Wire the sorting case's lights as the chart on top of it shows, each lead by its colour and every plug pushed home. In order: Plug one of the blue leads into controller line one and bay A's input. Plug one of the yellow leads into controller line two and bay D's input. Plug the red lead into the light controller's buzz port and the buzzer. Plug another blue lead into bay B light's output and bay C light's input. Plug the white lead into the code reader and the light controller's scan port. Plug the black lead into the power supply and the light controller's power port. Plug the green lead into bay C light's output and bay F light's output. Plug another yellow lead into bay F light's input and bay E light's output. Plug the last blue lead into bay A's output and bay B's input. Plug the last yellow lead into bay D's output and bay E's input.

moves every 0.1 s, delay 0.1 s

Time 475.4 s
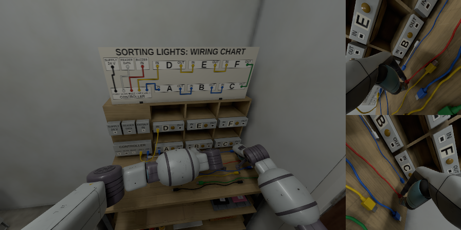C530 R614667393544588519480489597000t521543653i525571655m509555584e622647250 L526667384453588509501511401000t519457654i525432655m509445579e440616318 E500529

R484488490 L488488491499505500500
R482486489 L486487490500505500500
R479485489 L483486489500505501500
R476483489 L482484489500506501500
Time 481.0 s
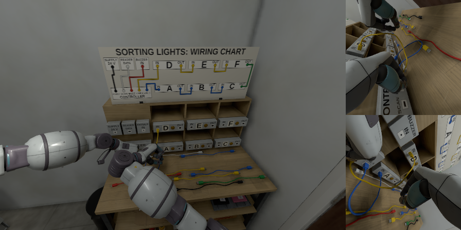C530 R486647374555582516535460585000t521548652i525566654m509555584e540649286 L438664399495588547401501488000t521451652i526436654m509444579e356571289 E500529

R501500500t500495501i499508501 L500499500t501498499i500501499m500500501
R502500499t500492500i499510499 L499498498t501513502i498485502m500501506
R505500498t500488500i498516500 L498497495t501529502i497473502m500502512e497495497
R508500497t500488500i498513500 L498495492t500534501i497470501m500500510
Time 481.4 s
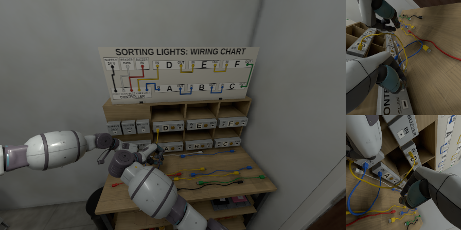C530 R487648374555582516535460585002t521542653i524574655m509554592e541650286 L438663399495588547401501488001t521458653i525428655m509445582e355570288 E500529

R511500496t500488500i498511500 L497492489i498476499
R515501495t500489500i499510500 L495490485i499485499m500500504
R517501494t500489500i499510500e512509489 L493488482
R518501493499499500500t500488500i499511500e507513482 L492488481500498500500i499497500
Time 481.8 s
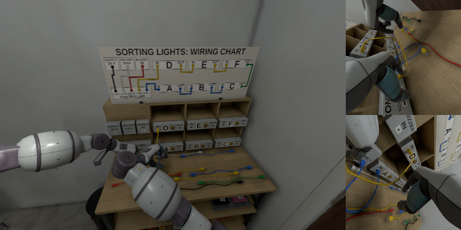C530 R492648372555582516535460585024t521528653i522589655m509554593e546652283 L436660393495588547401501488045t521487654i522398655m509445592e351567283 E500529

R518502494498497500500t500488500i499511499e508513482 L491490482500495500500
R516504496496494500500t500490500i500509500 L491493485500491500500
R515505498494493500500i500505500 L493496487499488500500e493487490
R514506500493492500500 L493498488499487500500
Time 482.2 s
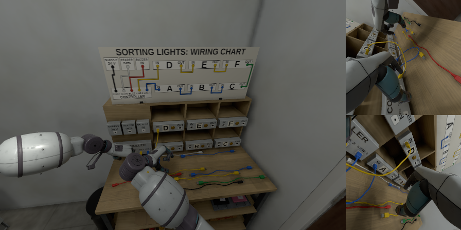C530 R499649370553583516530464589043t521514653i521602655m509554593e551656278 L432656387491588547402501479046t521488653i521397655m509446593e347562277 E500529

R513507500493491500500 L493499488500487500500
R513507499492491500500 L491500487500486500500
R513505498492492500500 L491498488500486500500
R512504498493492501500 L491498489500486500500
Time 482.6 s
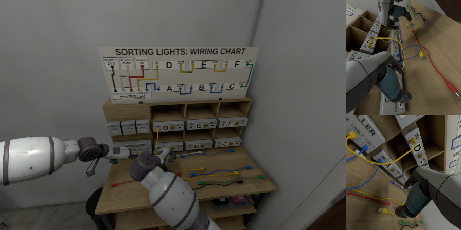C530 R505652369552585513518474595045t521513653i521603655m509554593e558657276 L429656381482588543408501460046t521488653i521397655m509446593e343563271 E500529

R513506499493491501500e521499500 L492499489500486500500
R513506500493491501500e525497503 L492498489500486500500
R514506500493492501500 L492497489501486500500
R513507499492492501500 L492498489501486500500
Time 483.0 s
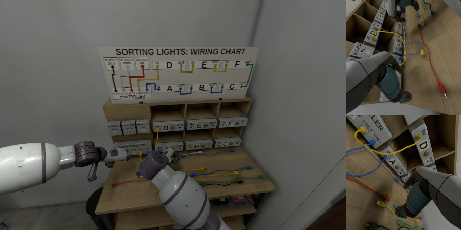C530 R510654369549586511506484599045t521513653i521603655m509554593e567657276 L424655376474588538419501442046t521488653i521397655m509446593e341567265 E500529

R513508499492491501500 L492499489500486500500
R513506499493491501500 L492498489500486500500
R512506499494493500500 L493499489500486500500e499501497
R510505499495495500500 L495502490500486501500
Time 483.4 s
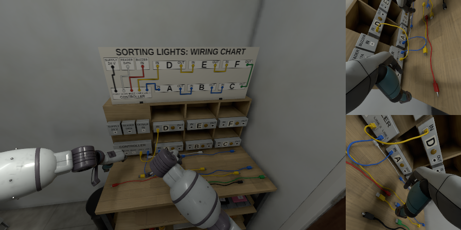C530 R515657368547588507493495600045t521513653i521603655m509554593e574657274 L421654371467589532432502426046t521488653i521397655m509446593e340568262 E500529

R508504500496496501500 L497505492500486501500
R506503501e502502494 L500507493500486500500
R505502501 L501508493500486500500
R503503500 L501508493500487501500
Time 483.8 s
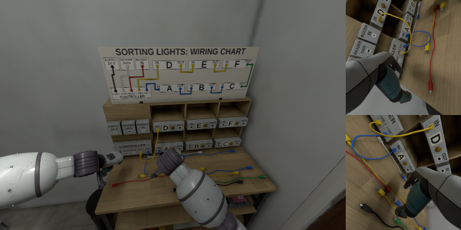C530 R518659368546588506489500599045t521513653i521603655m509554593e576657272 L419656367461589525449502414046t521488653i521397655m509446593e341571265 E500529

R504503501 L501509493499487501500
R505503501 L502508494500486501500
R505503501 L501508494500486501500
R505503500 L501508494500486501500
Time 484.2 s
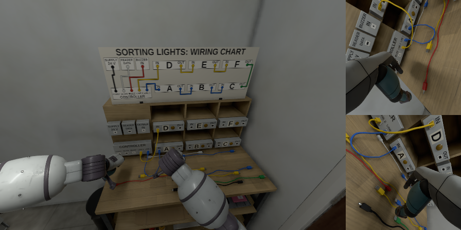C530 R520660369547588506489500599045t521513653i521603655m509554593e577658272 L420659365457589517465501406046t521488653i521397655m509446593e343574268 E500529

R505502500 L500507494500486501500
R504502501 L500509494499486500500e509507514
R504503501 L500509494499486500500
R504503501 L500508495500487501500
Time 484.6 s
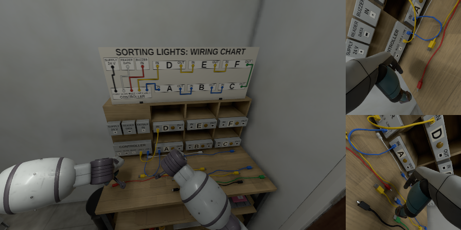C530 R522661369547588506489500599045t521513653i521603655m509554593e578658271 L419663361454589506488501401046t521488653i521397655m509446593e347579274 E500529

R504503500 L501508494500487501500
R503502500 L500507494500488501500
R502502500 L501507494499490501500
R502502500 L500506496499491501500
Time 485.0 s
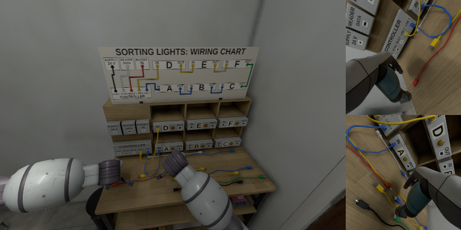C530 R524662369547588506489500599045t521513653i521603655m509554593e580658270 L419666358454589498506501400046t521488653i521397655m509446593e351583278 E500529

R502502500 L500504497500492500500
R502502500 L500503497500494500500
L500502498500496500500
L501502499500497500500
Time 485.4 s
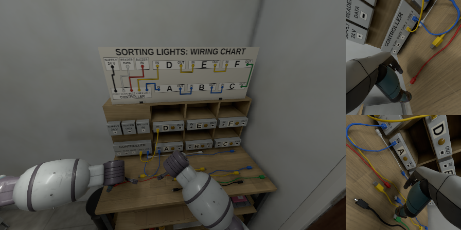C530 R524663369547588506489500599045t521513653i521603655m509554593e580658269 L419668357454589493516500401046t521488653i521397655m509446593e352585279 E500529

hold
hold
hold
hold
hold
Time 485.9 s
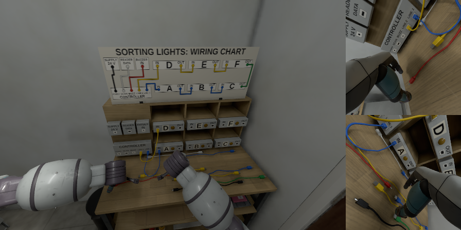C530 R524663369547588506489500599045t521513653i521603655m509554593e580658269 L420668356454588492518500402046t521488653i521397655m509446593e353586280 E500529

L500499500
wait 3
Li500499500
Lt500506501i500492501
Lt500515501i500484500
Lt501520499i501482499
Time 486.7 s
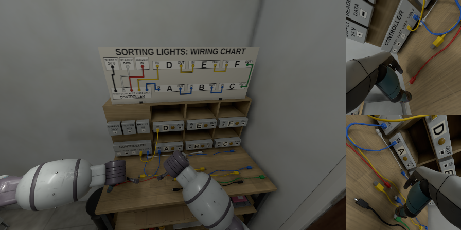C530 R524663369547588506489500599045t521513653i521603655m509554593e580658269 L420668356454589492518500402053t521491654i521391656m509446593e353585280 E500529

Lt501519497i501484497
Li500489498
Lt500506499
hold
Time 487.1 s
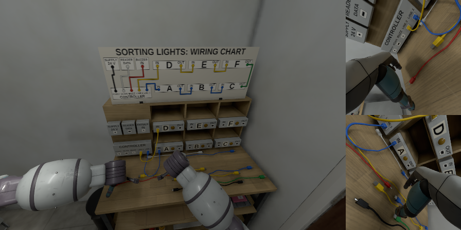C530 R524663369547588506489500599045t521513653i521603655m509554593e580658269 L420668356454589492518500402084t522512652i521371653m509446593e353585280 E500529

hold
hold
hold
Rt500498500i500504500
Rt500490501i500512501
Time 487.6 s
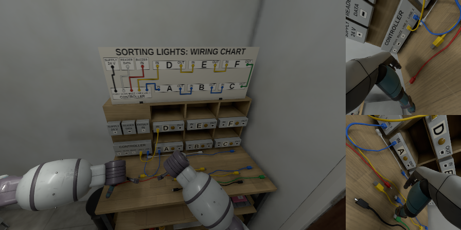C530 R524663369547588506489500599046t521512653i521604655m509554593e580658269 L420668356454589492518500402085t522514652i521371653m509446593e353585280 E500529

Rt500481500i500516500
Rt501481499i501521497
Rt500484498
hold
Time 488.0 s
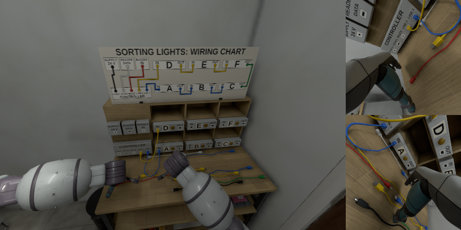C530 R524663369547588506489500599080t522490653i522627653m509554593e580658269 L420668356454589492518500402085t522514652i521371653m509446593e353585280 E500529

hold
hold
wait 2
Rt500506501i499491502 Lt499494501i500502501
Rt500510501i499487502 Lt499491501i500505501
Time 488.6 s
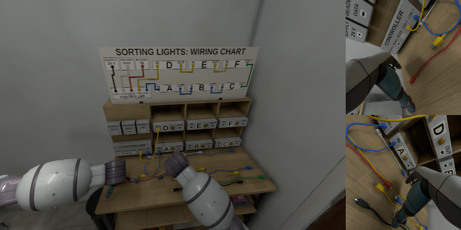C530 R524663369547588506489500599082t521488652i522627653m509554593e580658269 L420668356454589492518500402083t522512652i521372653m509446593e353585280 E500529

Rt500512501i499486502 Lt500489501i500509501
Rt500511500i500488500 Lt500490500i500510501
R500501500t500510500i500489500 Lt500489500i500510500
Rt500510500i500489497 Lt500489500i500510500
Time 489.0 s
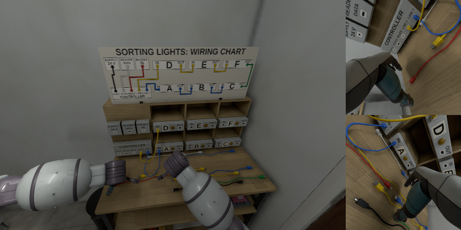C530 R524663369547588506489500599058t521503653i521609654m509554593e580658269 L420668356454589492518500402062t521498653i521384655m509446593e353585280 E500529

Rt500510499i501490491 Lt500490499i500510500
Rt500510494i502490486 Lt500490495i500510497
Rt502512486i503491484 Lt502489487i501510491
Rt503511482i503492490 Lt503489482i502510486
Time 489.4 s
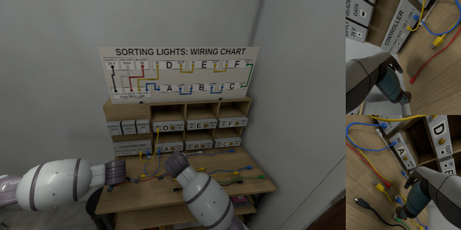C530 R524663369547588506489500599036t522517647i524594640m509554593e580658269 L420668356454589492518500402040t522483648i522399651m509446593e353585280 E500529

Ri502491495 Li503509484
Rt500506493i501491499 Lt500494492i502509489
Rt500508498i501495500 Lt500492497i502509495
Rt500510499i501495500 Lt500490499
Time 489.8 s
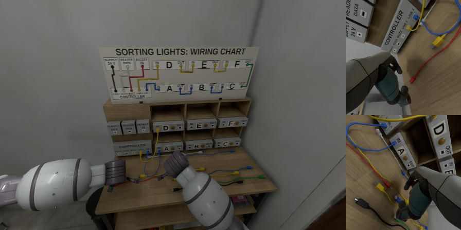C530 R524663369547588506489500599021t524527633i526584635m509554593e580658269 L420668356454589492518500402024t524473633i525412635m509446593e353585280 E500529

Ri500497500 Li500505500
Rt500502500 Li500504500
Rt500501500 Lt500501500i500504500
Rt500501500 Lt500501500
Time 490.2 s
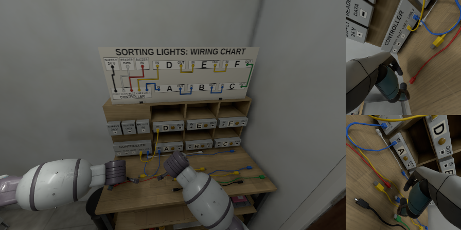C530 R524663369547588506489500599013t524534633i526581635m509554593e580658269 L420668356454589492518500402014t524466633i526418635m509446593e353585280 E500529

Rt500499500i500499500 Lt500499500
Rt500501499i500497499m500500497 Lt500500499i500501500
Rt500499500i500499500m499500500 Lt500498499i500504499m500500497
Rt500502500i500501500 Lt500498500i500500501m499500500
Rm500500502 Li500501500m499500500
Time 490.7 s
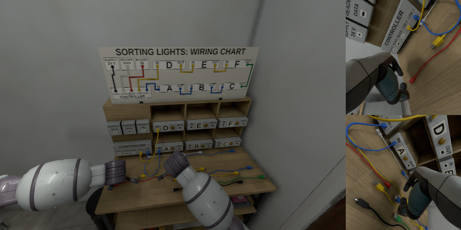C530 R524663369547588506489500599012t524534633i526579635m508554591e580658269 L420668356454589492518500402012t524466632i526421634m509446591e353585280 E500529

L500501500i500498501m500500502
Li500499500
R500502500 L500502500
hold
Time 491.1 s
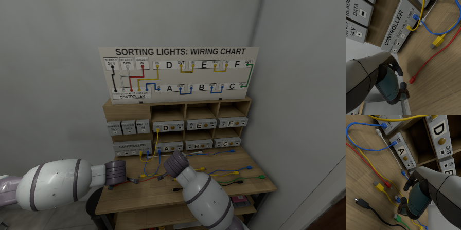C530 R524663369547588506489500599011t524536633i526581635m509554593e580658269 L420668356454589492518500402011t524464633i526419635m509446593e353586280 E500529

R500502500 L500502500
R500501501
R500502501 L500502500
R500502500
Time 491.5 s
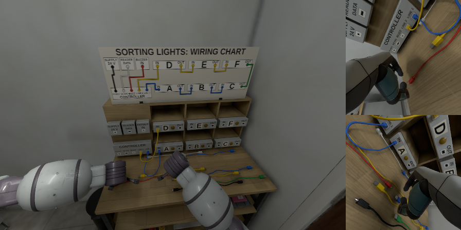C530 R524664369547588506489500599011t524536633i526581635m509554593e580658269 L420669356454589492518500402011t524464633i526419635m509446593e353586280 E500529

R500502500 L499502499
R500502500
R500502500 L500502500
hold
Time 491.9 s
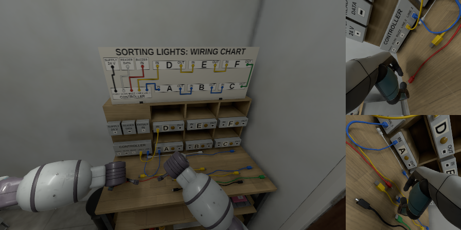C530 R524665369547588506489500599011t524536633i526581635m509554593e580659268 L419670356454589492518500402011t524464633i526419635m509446593e353586280 E500529

R500502500 L500502500e501498503
L500502500
R500502500 L500502500
L500502500
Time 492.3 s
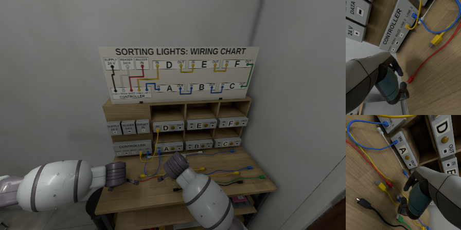C530 R524665369547588506489500599011t524536633i526581635m509554593e580659268 L419670356454589492518500402011t524464633i526419635m509446593e353586280 E500529

hold
R501501500
hold
hold
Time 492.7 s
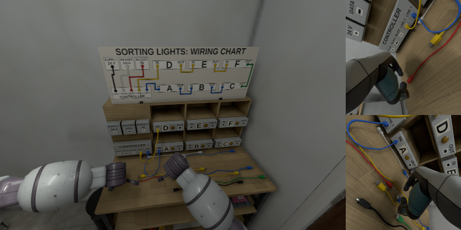C530 R525666369547588506489500599011t524536633i526581635m509554593e581659268 L419671356454589492518500402011t524464633i526419635m509446593e353586280 E500529

hold
L500502500500499500500
L501504501500497500500
L501506501499495501500
L501506501499494501500
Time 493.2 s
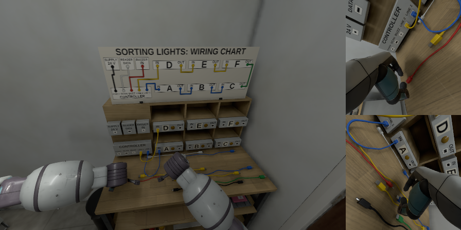C530 R525666369547588506489500599011t524536633i526581635m509554593e581659268 L420672356454588490522500402011t524464633i526419635m509446593e355587282 E500529

L501507500500493500500
L501508500500494500500
L500508500
L500508500
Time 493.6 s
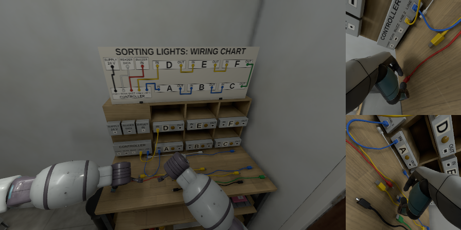C530 R525666369547588506489500599011t524536633i526581635m509554593e581659268 L420675356455588486530500404011t524464633i526419635m509446593e357590283 E500529

L500507500
L500506500
L499503500
L499502499
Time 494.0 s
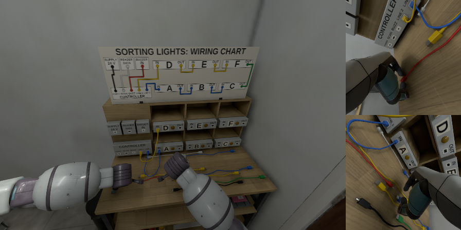C530 R525666369547588506489500599011t524536633i526581635m509554593e581659268 L420678356455588486529500404011t524464633i526419635m509446593e357591283 E500529

L500502500
L500502500500499500500
hold
L500501500
